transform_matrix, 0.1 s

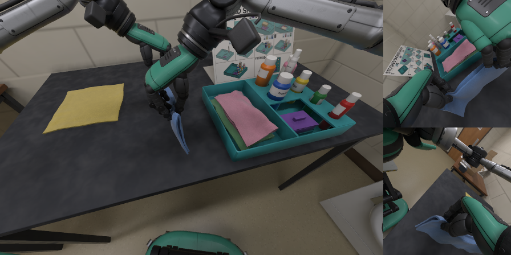R 403 80 169, -1 1 -100, -34 94 1, 4, tips 15 34 126, 20 53 126, 3 53 126, -13 48 122, -28 49 109. L 559 138 170, 0 -1 -100, -34 94 -1, 3, tips 12 -36 125, 22 -53 126, 4 -55 126, -13 -47 122, -27 -49 109. Base. Head 6 37. Camera 181 6 389, 64 8 -76, 10 -99 -2
right matrix: -0.939 -0.343 -0.006 0.403 -0.343 0.939 0.014 0.080 0.001 0.015 -1.000 0.169; gripper: 0.004; thumb: 0.015 0.034 0.126; index: 0.020 0.053 0.126; middle: 0.003 0.053 0.126; ring: -0.013 0.048 0.122; little: -0.028 0.049 0.109
left matrix: -0.940 -0.341 0.002 0.559 -0.341 0.940 -0.010 0.138 0.001 -0.010 -1.000 0.170; gripper: 0.003; thumb: 0.012 -0.036 0.125; index: 0.022 -0.053 0.126; middle: 0.004 -0.055 0.126; ring: -0.013 -0.047 0.122; little: -0.027 -0.049 0.109
base: 0.000 0.000 0.000
head: 0.100 0.651

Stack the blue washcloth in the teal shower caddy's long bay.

right matrix: -0.940 -0.342 -0.005 0.402 -0.342 0.940 0.011 0.082 0.001 0.012 -1.000 0.169; gripper: 0.000; thumb: 0.017 0.057 0.118; index: 0.020 0.040 0.121; middle: 0.004 0.046 0.123; ring: -0.012 0.047 0.122
left matrix: -0.940 -0.340 0.003 0.558 -0.340 0.940 -0.012 0.140 0.001 -0.012 -1.000 0.170; gripper: 0.000; thumb: 0.017 -0.059 0.117; index: 0.020 -0.039 0.121; middle: 0.004 -0.049 0.123; ring: -0.013 -0.047 0.121
base: 0.014 -0.037 0.000
head: 0.098 0.651
